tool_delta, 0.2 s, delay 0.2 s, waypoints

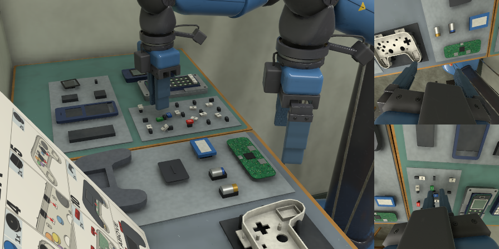R -54 406 774, 0 100 1, -53 -1 85, 16. L 158 338 532, 0 100 0, 8 0 100, 94. Camera 448, 1 51 86, 100 -1 0

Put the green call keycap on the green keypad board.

R513489519500500513500 L500500500
